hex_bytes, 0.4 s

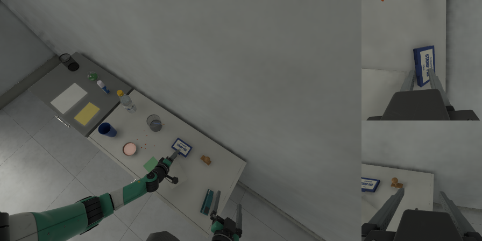R 194 647 -98, 40 66 64, 85 0 -53, 80. L -26 827 114, 42 69 59, 40 -72 57, 30. Base. Camera 871, 0 93 36, 100 0 0

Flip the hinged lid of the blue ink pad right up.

8008008008008008000007FD8278A68008008009FF800800800
